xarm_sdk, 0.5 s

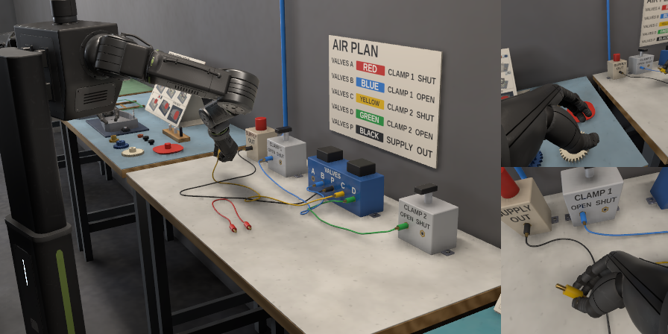R 480 -81 79, 4 73 -69, 62 -56 -55, 7, tips 11 25 104, 22 45 106, 6 45 105, -8 34 48, -18 34 43. L 362 379 151, 4 -59 -81, -97 17 -17, 24, tips 13 -21 104, 20 -58 105, 6 -58 105, -8 -34 55, -18 -33 50. Base. Camera -743 -1594 688, 63 71 -32, 74 -68 -5
right.set_servo_cartesian([479.9, -80.9, 79.0, -141.1, -28.3, 27.0])
right.set_gripper_position(76)
right.move_thumb(11.3, 25.3, 104.5)
right.move_index(21.5, 44.9, 106.0)
right.move_middle(5.8, 45.2, 104.9)
right.move_ring(-8.3, 34.5, 47.5)
right.move_little(-18.2, 34.2, 43.4)
left.set_servo_cartesian([362.0, 379.5, 151.2, -167.8, -34.4, -106.7])
left.set_gripper_position(256)
left.move_thumb(12.7, -20.9, 104.2)
left.move_index(19.7, -57.9, 105.0)
left.move_middle(5.7, -57.7, 105.2)
left.move_ring(-8.1, -34.2, 55.4)
left.move_little(-18.1, -33.2, 49.6)
base.move(0.0, 0.0, 0.0)

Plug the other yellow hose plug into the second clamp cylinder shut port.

right.set_servo_cartesian([473.4, -166.8, 80.3, -139.7, -23.3, 2.3])
right.set_gripper_position(0)
right.move_thumb(13.9, 40.4, 99.8)
right.move_index(18.7, 36.5, 102.8)
right.move_middle(5.0, 39.2, 101.9)
right.move_ring(-8.3, 34.6, 47.3)
right.move_little(-17.9, 34.3, 43.5)
left.set_servo_cartesian([362.3, 379.6, 150.9, -167.8, -34.3, -106.7])
left.set_gripper_position(257)
left.move_thumb(12.8, -20.7, 104.2)
left.move_middle(5.7, -58.4, 105.3)
left.move_ring(-8.1, -34.3, 54.9)
left.move_little(-18.1, -33.4, 49.3)
